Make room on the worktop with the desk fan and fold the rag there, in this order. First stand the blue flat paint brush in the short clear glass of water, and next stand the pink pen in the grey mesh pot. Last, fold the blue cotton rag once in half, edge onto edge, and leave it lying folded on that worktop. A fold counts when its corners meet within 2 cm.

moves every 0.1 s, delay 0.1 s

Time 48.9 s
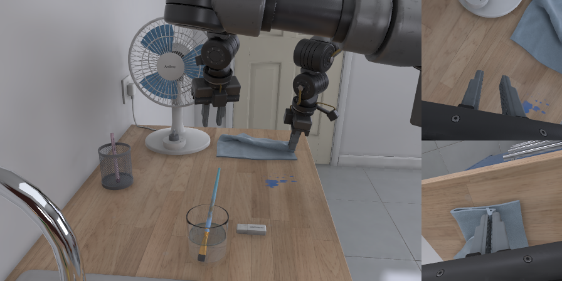C521 R555613530489596525490524403005e605516544 L495582497491594533597500525026e490500417

hold
hold
R500500500500500500517
hold
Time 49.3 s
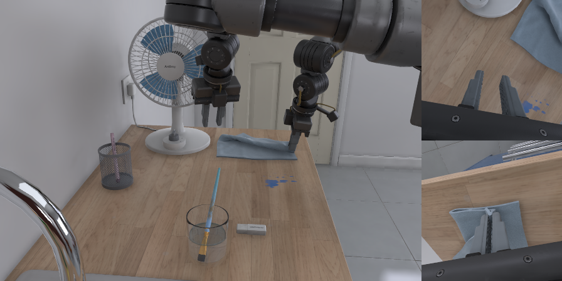C521 R555613530489596525491524403005e605516544 L495582497491594533597500525026e490500417

hold
hold
hold
hold
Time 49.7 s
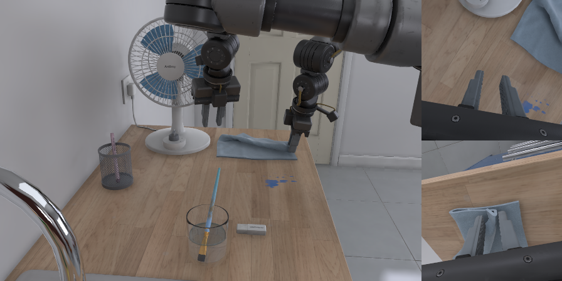C521 R555613530489596525491524403022e605516543 L495582497491594533597500525026e490500417

R501497500 L503500501
R500494500 L508501501500499500500
R501487500500500500503 L517502503500497500500
R502480500 L526504507500494500500
